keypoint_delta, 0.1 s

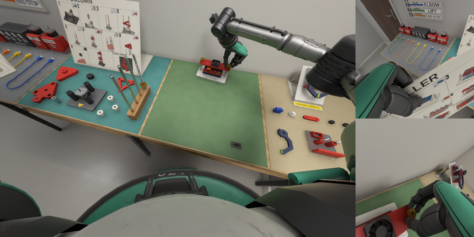R 259 378 516, 5 100 2, 96 -6 27, 14, tips 15 32 124, 24 60 125, 6 61 124, -10 43 56, -22 42 51. L -653 -9 171, 26 96 10, 68 -11 -73, 0, tips 15 -35 124, 21 -48 125, 4 -47 124, -12 -45 121, -27 -48 109. Base. Head -6 56. Camera 1313, 1 87 49, 100 -1 0

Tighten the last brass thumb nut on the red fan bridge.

R501500500512499503486501495t500503500i499498499m500499499r500499500l500500500 L501499500503499496497500503t500476490i498519490m501505497r501503498l500500500 B500500500
